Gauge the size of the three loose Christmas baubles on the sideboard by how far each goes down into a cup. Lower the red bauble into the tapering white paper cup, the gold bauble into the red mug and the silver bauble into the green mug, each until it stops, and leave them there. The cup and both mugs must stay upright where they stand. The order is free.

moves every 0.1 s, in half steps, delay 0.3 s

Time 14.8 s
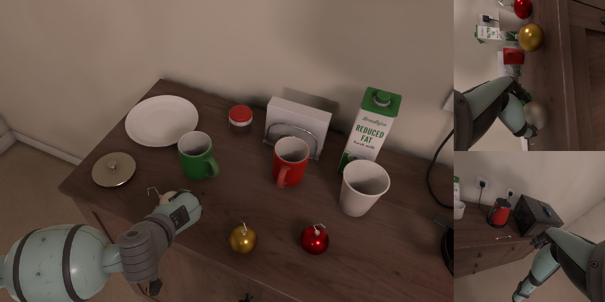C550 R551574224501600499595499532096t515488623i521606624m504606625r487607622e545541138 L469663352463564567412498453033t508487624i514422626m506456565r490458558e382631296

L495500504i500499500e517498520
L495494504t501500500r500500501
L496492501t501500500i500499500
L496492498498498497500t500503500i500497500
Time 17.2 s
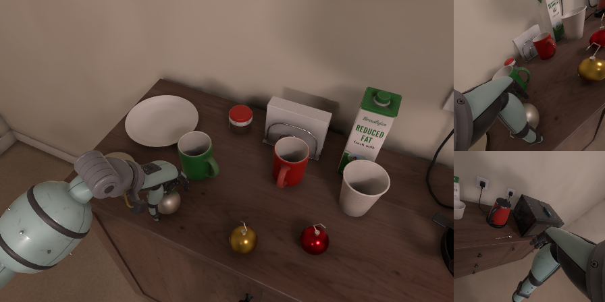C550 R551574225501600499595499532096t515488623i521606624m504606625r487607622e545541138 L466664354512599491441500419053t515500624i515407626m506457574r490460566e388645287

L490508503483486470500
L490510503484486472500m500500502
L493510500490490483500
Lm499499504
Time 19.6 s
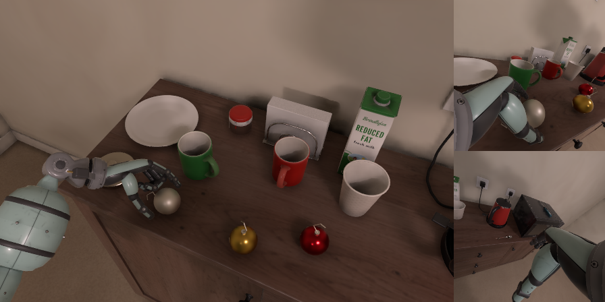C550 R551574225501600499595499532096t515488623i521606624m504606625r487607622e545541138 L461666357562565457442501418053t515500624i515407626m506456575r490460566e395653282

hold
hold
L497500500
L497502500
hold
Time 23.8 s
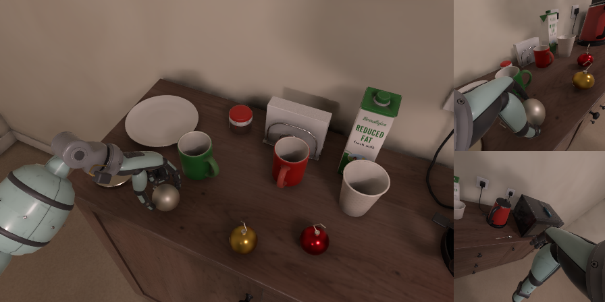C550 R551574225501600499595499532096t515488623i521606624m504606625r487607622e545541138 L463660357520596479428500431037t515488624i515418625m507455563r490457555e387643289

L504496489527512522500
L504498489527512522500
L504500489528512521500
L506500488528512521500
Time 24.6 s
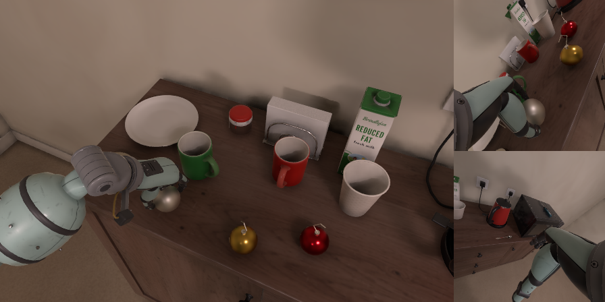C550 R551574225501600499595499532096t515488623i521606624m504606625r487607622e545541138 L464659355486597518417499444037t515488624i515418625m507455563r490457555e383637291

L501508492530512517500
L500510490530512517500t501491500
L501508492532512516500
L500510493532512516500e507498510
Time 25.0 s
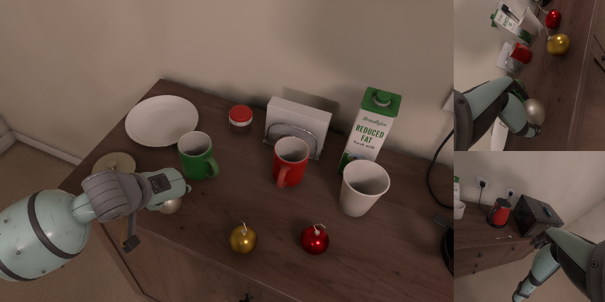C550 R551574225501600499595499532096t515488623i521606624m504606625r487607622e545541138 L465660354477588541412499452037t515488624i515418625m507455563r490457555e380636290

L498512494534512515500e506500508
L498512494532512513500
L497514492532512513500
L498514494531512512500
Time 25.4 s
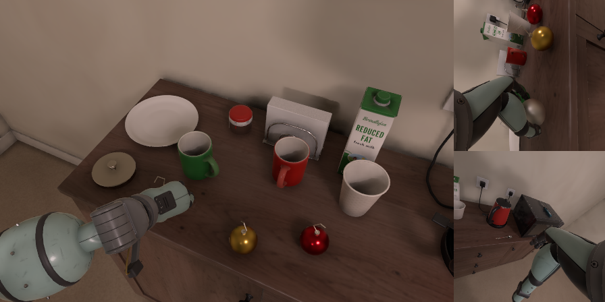C550 R551574225501600499595499532096t515488623i521606624m504606625r487607622e545541138 L465661353472573562409499460037t515488625i515418625m507455563r490457555e378635288

L496516495524510509500
L498514497516506505500
hold
hold
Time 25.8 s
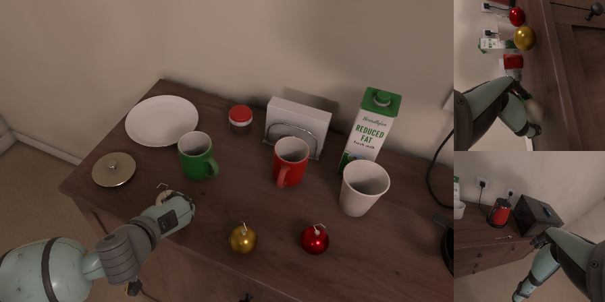C550 R551574225501600499595499532096t515488623i521606624m504606625r487607622e545541138 L466664352472555578406499467037t515488625i515418625m507455563r490457555e376637283

hold
Lt500495500i500504500
L497500500t499500500i500501500
Lt500501500i500499500
hold
Lt500501500i500499500
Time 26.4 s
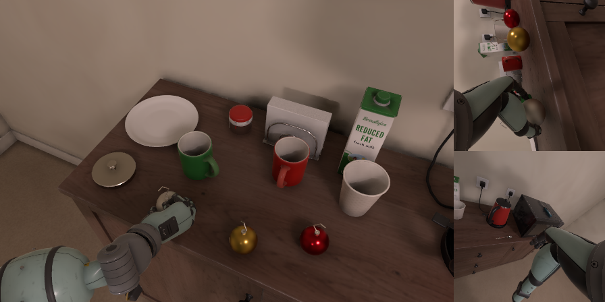C550 R551574225501600499595499532096t515488623i521606624m504606625r487607622e545541138 L466665352472553580405499468037t515488625i515417625m507455563r490457555e376637282

Li500499500
Lt500505500i500495500m500500501r500500501
Lt500506500i500494500m500501505r500502505
Lm500502507r500503506
Lm500501507r500502507
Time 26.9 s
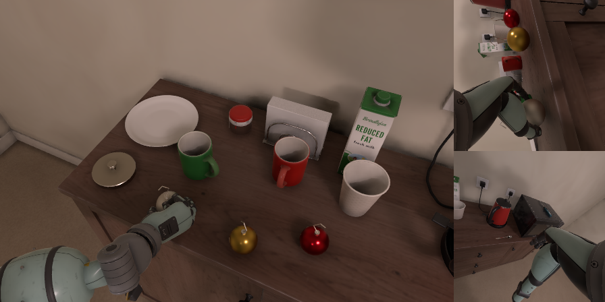C550 R551574225501600499595499532096t515488623i521606624m504606625r487607622e545541138 L466665352472553580405499468040t515490625i515415625m507455563r490457555e376638282

Lm500500506r500501505
Lr500500504
hold
L498498497
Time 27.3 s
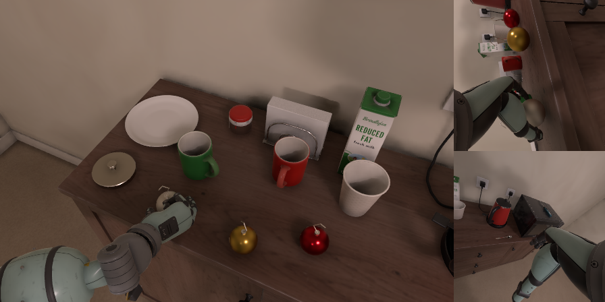C550 R551574225501600499595499532096t515488623i521606624m504606625r487607622e545541138 L466665352472553580405499468048t515496625i515410625m507457571r490460563e376638282

L500494490m499500501
L503486478
L508472467
L510452457496496498500
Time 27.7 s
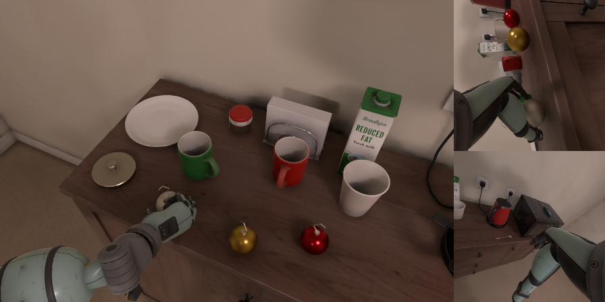C550 R551574225501600499595499532096t515488623i521606624m504606625r487607622e545541138 L466664352472553580405499468048t515496625i515410625m507456573r490460566e376638282

L510440463486488495500
L506440481478480491500
L500446497474476489500e566514561
L499452506473476488500
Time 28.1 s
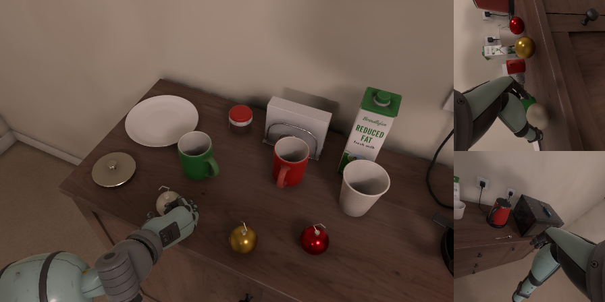C550 R551574225501600499595499532096t515488623i521606624m504606625r487607622e545541138 L468657345471555579406499466048t515496625i515410625m506456574r490460566e379639284

L498452507472474486500
L496454508474474485500
L496452508475476484500
L496452508478478484500
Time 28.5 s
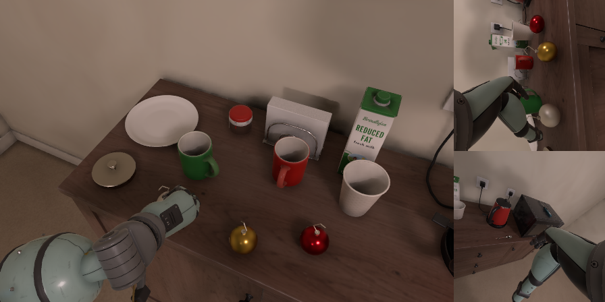C550 R551574225501600499595499532096t515488623i521606624m504606625r487607622e545541138 L469647343464570562413499451048t515496625i515410625m506456574r490460566e389642292

L495460506483484488500
hold
L497494500499498498500
hold
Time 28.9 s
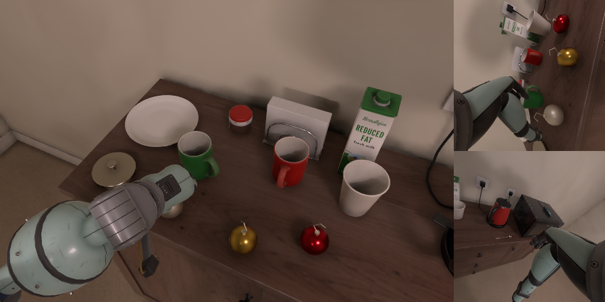C550 R551574225501600499595499532096t515488623i521606624m504606625r487607622e545541138 L468638344464583543422499437048t515496625i515410625m506456574r490460566e399643298

hold
L493500508494488495500t500499499i500504500
L492498516489474488500t500495499i500508500
L492498519485470484500t500492500i500510500
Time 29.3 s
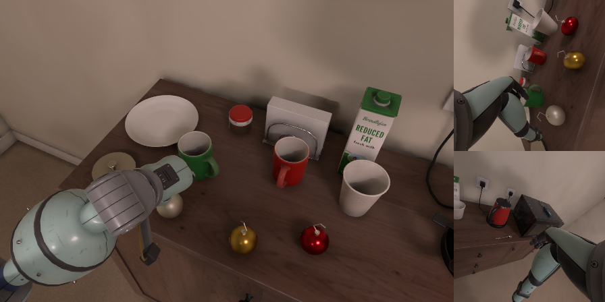C550 R551574225501600499595499532096t515488623i521606624m504606625r487607622e545541138 L468636344465584540423499436048t515496625i515410625m506456574r490460566e400643299

L490498517487470482500t500490500i500511500
L489500516487470482500t500489500i500511500
L490500513488470484500t500490500i500505500
L491500512490470483500t500502500i500501500
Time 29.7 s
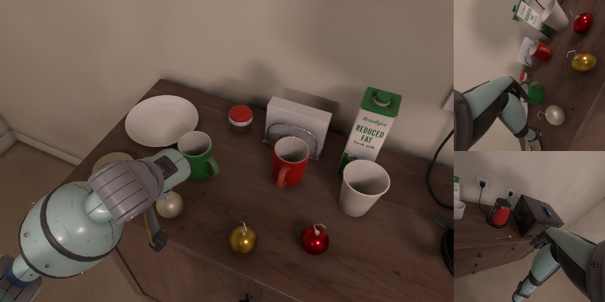C550 R551574225501600499595499532096t515488623i521606624m504606625r487607622e545541138 L467637347466590527435499424037t515490624i515419625m506456574r490460566e406645300

L491500512491470482500t500499500i500505500m500500499e524496515
L490500510491470482500t500501500i500501500m501500500e506486518
L488500511493470480500t500495500i500502500e497482520
L490500510494470479500t500497500i500503500e499486516
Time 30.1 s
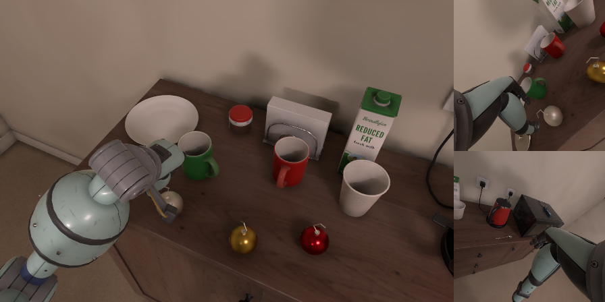C550 R551574225501600499595499532096t515488623i521606624m504606625r487607622e545541138 L466637349474596513454499411027t515483624i515426625m506456574r490460566e410647300

L490504510496470481500t500494499i500508499m500500498r500500499e506492511
L490504510496470481500t500498500i500499500m499500500r500500501e512498506
L489506508497470480500i500497500r500500501e516504501
L490506507499470478500e519510498
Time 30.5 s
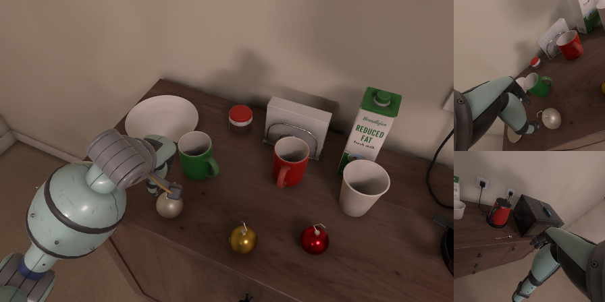C550 R551574225501600499595499532096t515488623i521606624m504606625r487607622e545541138 L465638351486599503474499403022t515480624i515430625m507456574r490460566e408645301

L490506507499470478500m500500501e524514495
L490508507500470480500
L489510506503470480500
L491514504502474483500
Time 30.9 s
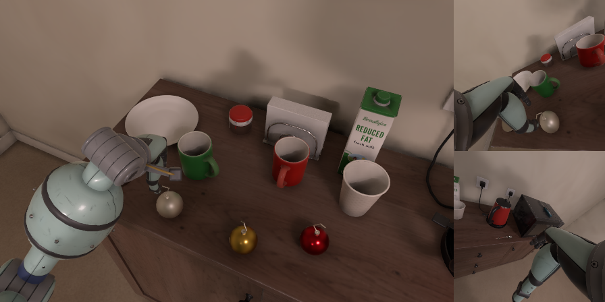C550 R551574225501600499595499532096t515488623i521606624m504606625r487607622e545542138 L464639352501600500496500400021t515478624i515428625m506456574r490460566e409648298

L492516503502480486500
L494510502501488492500
hold
hold
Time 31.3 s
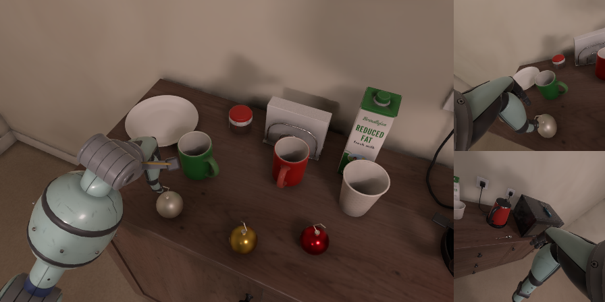C550 R551574225501600499595499532096t515488623i521606624m504606625r487607622e545541138 L464642354514599502516500401021t515478624i515428625m506456574r490460566e412653293

hold
L499512496t500496500i500503500
L501526494500502500500t500495500i500504500
L501530494t500495500i500504500
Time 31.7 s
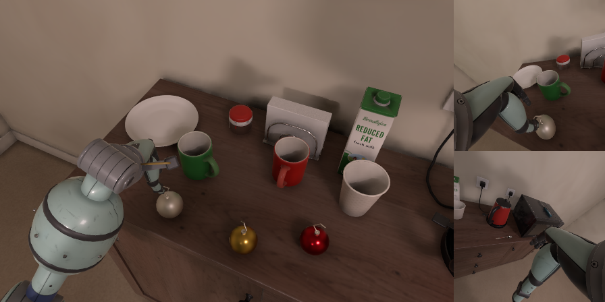C550 R551574225501600499595499532096t515488623i521606624m504606625r487607622e545541138 L463643354516599503520500402021t515478624i515428625m506457574r490460566e412653293

L498526497t500496500i500504500
L496518498t500496500i500504500
L497510500t500496500i500504500
Lt500496500i500504500
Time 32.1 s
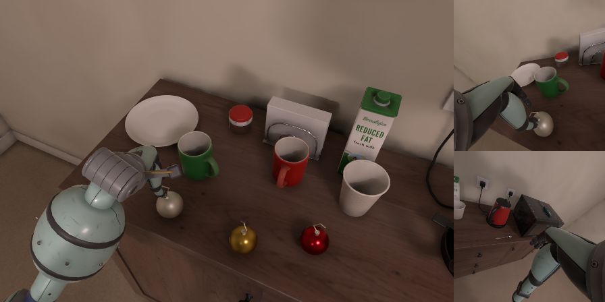C550 R551574225501600499595499532096t515488623i521606624m504606625r487607622e545541138 L464648353516599503519500402013t515472624i516432625m506457574r490460566e411656289

Lt500496500i500505500
Lt500496500i500505500
Lt500496500i500505500
Lt499496500i500505500
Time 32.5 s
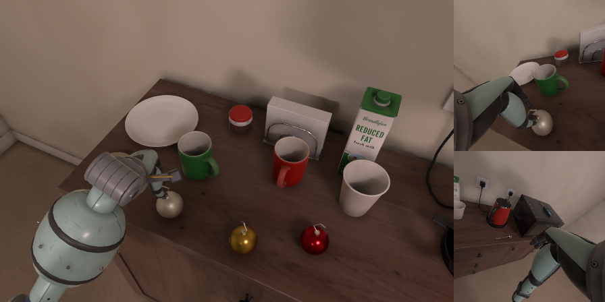C550 R551574225501600499595499532096t515488623i521606624m504606625r487607622e545541138 L464650353516599503519500402006t515468624i516438626m506457574r490460566e410656288

Lt499496500i500505500
Lt500496500i501505500
Lt500495500i501506500
Lt500495500
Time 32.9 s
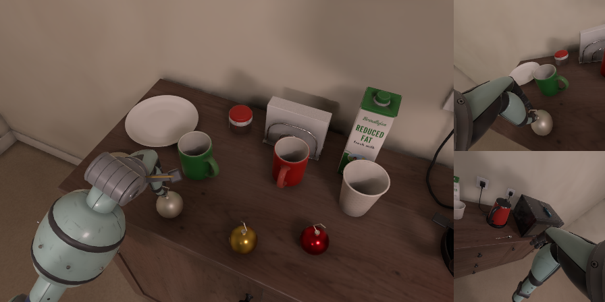C550 R551574225501600499595499532096t515488623i521606624m504606625r487607622e545541138 L464650353516599503519500402000t515463624i516444626m506456574r490460566e410656288

Lt500496498i500505498m500500499r500500499
Lt501495498i501506498m500500497r500500497
Lt501494498i501506498
Li501506498m500500497r500500497
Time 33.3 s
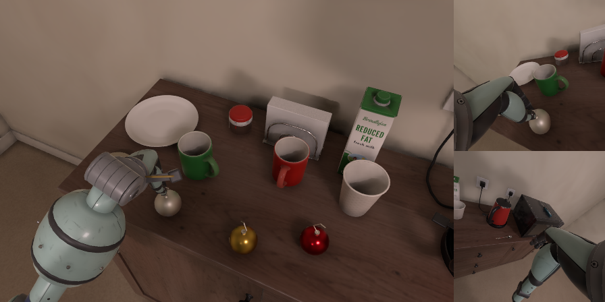C550 R551574225501600499595499532096t515488623i521606624m504606625r487607622e545541138 L464650353516599503519500402000t515459625i517448626m506456574r490460566e410656288

L497496500m500500497r500500497
L497482500m500500497r500500497
L498464501499502498500m500500497
L501442504499506498500m500500497r500499498
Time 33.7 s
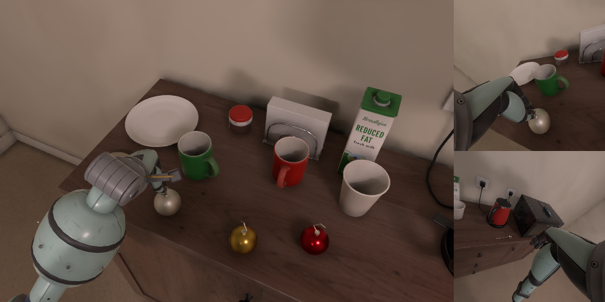C550 R551574225501600499595499532096t515488623i521606624m504606625r487607622e545541138 L464650353516599503519500402000t515459624i517449625m506456570r490460562e411656288

L503424510500512500500e514452572
L508414521500518500500r500499499e495426586
L514412535500520500500e489412591
R494498499 L521424552500522500500e485402584
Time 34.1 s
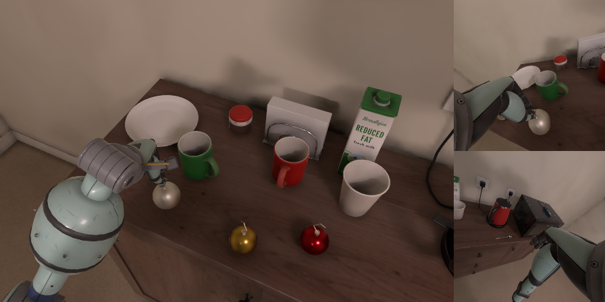C550 R551574225501600499595499532096t515488623i521606624m504606625r487607622e545541138 L465639354516599502514500401000t515459624i517449625m506456567r490459559e412651296

L529444566499524498500e483400573
L535466576499522498500e495414559
L535486576500520497500e514438545
L530498570502516499500
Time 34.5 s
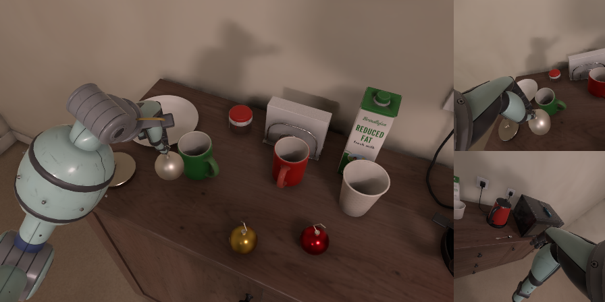C550 R550574225501600499595499532096t515488623i521606624m504606625r487607622e545541138 L469623365516599499499499400000t515459624i517449625m506456566r490458559e408633312

L525502559502512499500
L517504542
L512504529502502499500
L506502515
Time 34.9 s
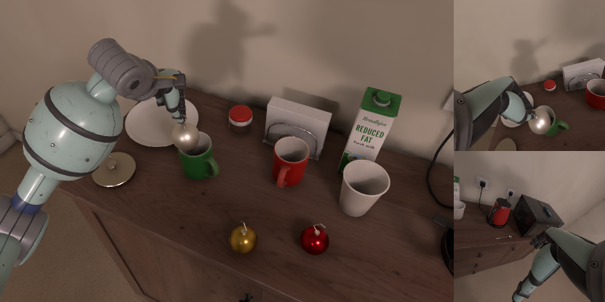C550 R551574225501600499595499532096t515488623i521606624m504606625r487607622e545541138 L476622380516599496487499401000t515459624i517449625m506456566r490458559e409623318

hold
hold
hold
hold
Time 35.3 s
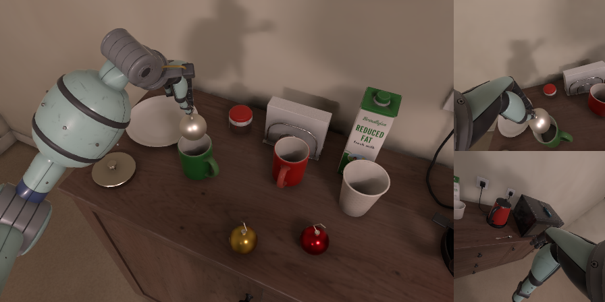C550 R551574225501600499595499532096t515488623i521606624m504606625r487607622e545541138 L478622384516599497486499401000t515459624i517449625m506456566r490458559e411621320

L496514498
L496530498
L495546496
L498554497
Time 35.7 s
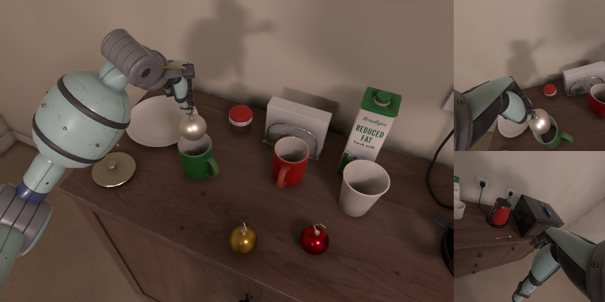C550 R551574225501600499595499532096t515488623i521606624m504606625r487607622e545541138 L478623384516599497486499401000t515459624i517449625m506456566r490458559e411622320

L499564496
L500564497
L498562497
L494556499e501512492
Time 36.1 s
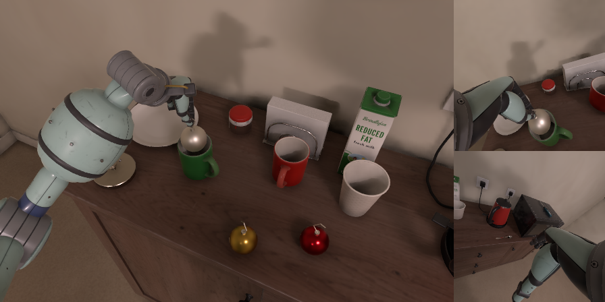C550 R551574225501600499595499532096t515488623i521606624m504606625r487607622e545541138 L478634384516599497486499401000t515459624i517449625m506456566r490458559e409628316

L493544498
L496534498
L498524497
L497516500
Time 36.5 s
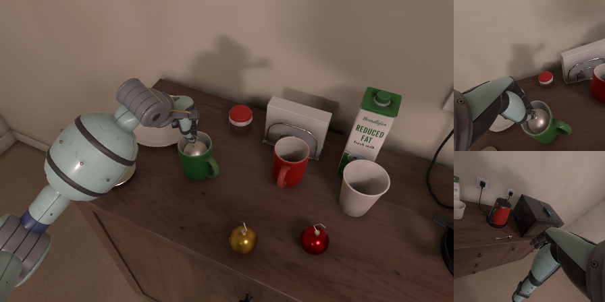C550 R551574225501600499595499532096t515488623i521606624m504606625r487607622e545541138 L478646384516599497486499401000t515459624i517449625m506456566r490458559e407633312

hold
hold
hold
L498498497t501496498i501504499m500500501
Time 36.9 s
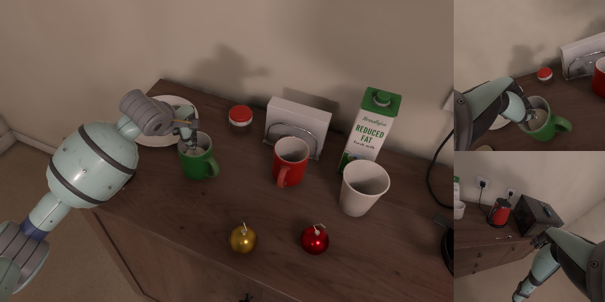C550 R551574225501600499595499532096t515488623i521606624m504606625r487607622e545541138 L478650384516599497486499401000t515459624i517449625m506456566r490458559e407634310

L498496497t501505500i500494501m500500503r500501503
L498496497t501515500i499484500m500500506r500501505
Lt501518500i498479501m500500506r500501506
Lt500514500i499485500m500500502
L497498500i499493499m500500502
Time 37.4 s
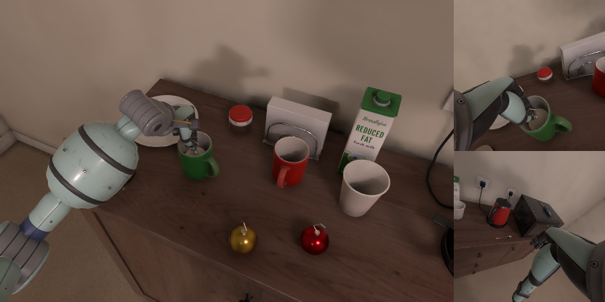C550 R551574225501600499595499532096t515488623i521606624m504606625r487607622e545541138 L478650384516599497486499401000t515465624i517443626m506457570r490459562e407634310

L497496500r500500501
L499492498
L498482497
L498470497
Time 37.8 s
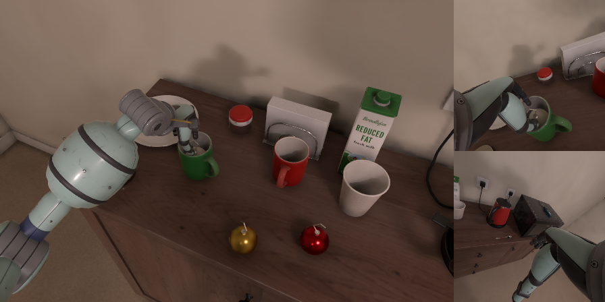C550 R551574225501600499595499532096t515488623i521606624m504606625r487607622e545541138 L478649384516599497486499401021t515478624i515428625m506457574r490460566e407634311

L499454496
L506440491
L525432474500502500500
L546436455500504500500
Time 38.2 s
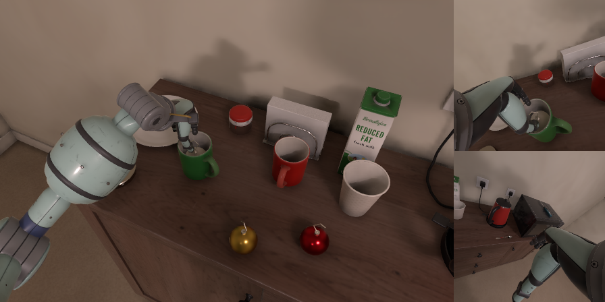C550 R551574225501600499595499532096t515488623i521606624m504606625r487607622e545541138 L478644384516599497486499401022t515479624i515428625m506457574r490460566e408632312

L563458440500504500500e532462533
L572482433500504500500
L575496431499504498500
L575498433499506498500
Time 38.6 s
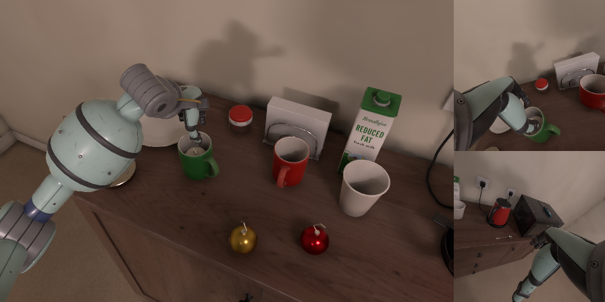C550 R551574225501600499595499532096t515488623i521606624m504606625r487607622e545541138 L487632376516599497484500401022t515479624i515428625m506457574r490460566e412627317

L574500432499506498500
L574502429499506498500
L574502429499506498500
L575500433500506500500
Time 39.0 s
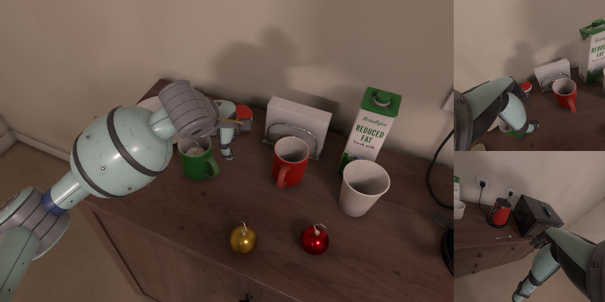C550 R551574225501600499595499532096t515488623i521606624m504606625r487607622e545541138 L504631362516599497481500402022t515479624i515428625m506457574r490460566e419623321

L575502431500506500500
L575508431
L572520433499504498500
L565530441499504498500
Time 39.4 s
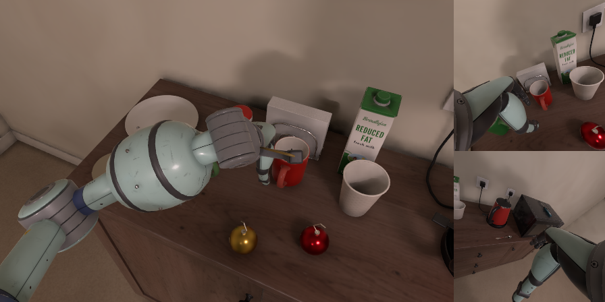C550 R551574225501600499595499532096t515488623i521606624m504606625r487607622e545541138 L520632348515599496477500403022t515479624i515428625m506457574r490460566e432623322

L554536449499504498500
L543534460500504497500
L528530471
L519524478
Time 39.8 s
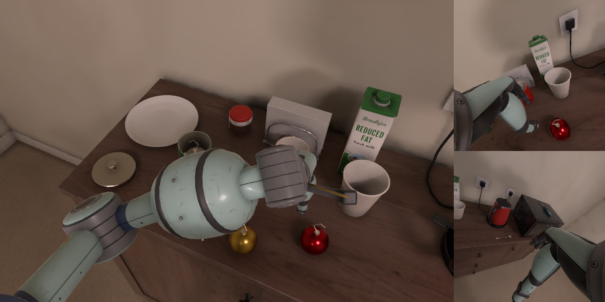C550 R551574225501600499595499532096t515488623i521606624m504606625r487607622e545541138 L535638335515599495475499403022t515479624i515428625m506457574r490460566e447629318

L508512487
L501502494
hold
hold
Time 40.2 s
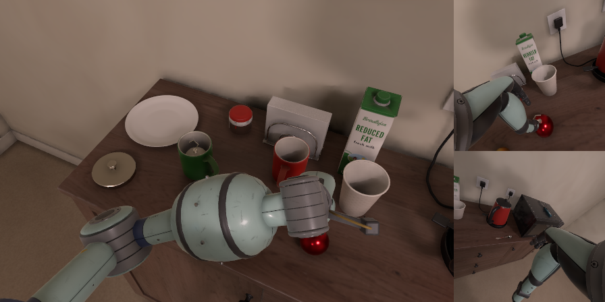C550 R551574225501600499595499532096t515488623i521606624m504606625r487607622e545541138 L540643330516599496474500403022t515479624i515428625m506457574r490460566e450632315

hold
hold
hold
L496498501
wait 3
L494512499498500501500t500496500i500502500
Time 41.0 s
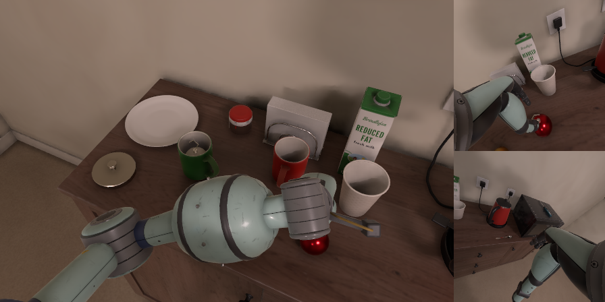C550 R551574225501600499595499532096t515488623i521606624m504606625r487607622e545541138 L540643330516599496474500404022t515479624i515428625m506457574r490460566e450632315

L496524501t500494500i500504500
L496530501
L496526501t500495500i500504500
L496518501t500496500i500504500
L497510500t500496500i500504500
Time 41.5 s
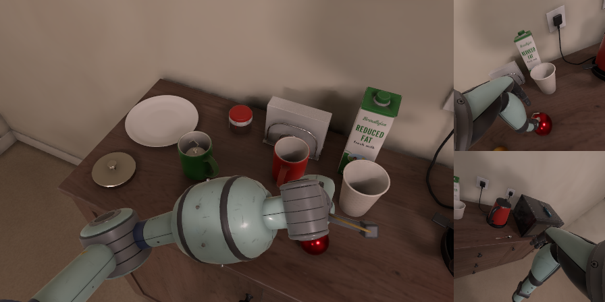C550 R551574225501600499595499532096t515488623i521606624m504606625r487607622e545541138 L540646331515599495474499404016t515474624i515430625m506457574r490460566e449633315

Lt500496500i500504500
Lt500496500i500504500
Lt499496500i500504500
Lt499496500i500505500
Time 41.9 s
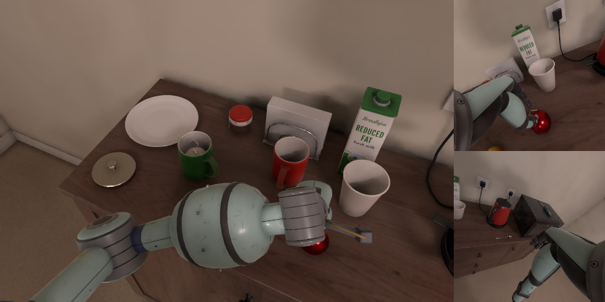C550 R551574225501600499595499532096t515488623i521606624m504606625r487607622e545541138 L540650331515599495474499404009t516469624i515435625m506457574r490460566e448634314

L496498498t499496500i500505500
Lt500495500i500505500
Lt500495500i500505500
Lt500495500i500505500
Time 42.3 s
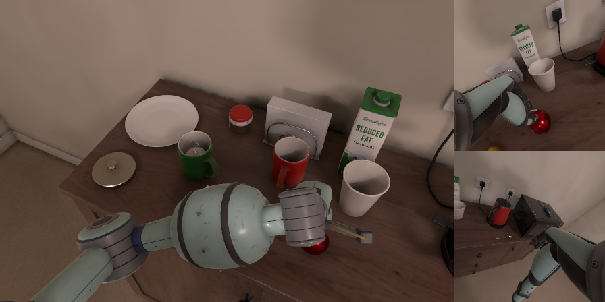C550 R551574225501600499595499532096t515488623i521606624m504606625r487607622e545541138 L540650331515599495474499404001t515465624i516440625m506457574r490460566e448634314

Lt500496500i501505500
Lt501497499i501503499
Lt501495498i501504498m500500498r500500498
Lm500500497r500500497
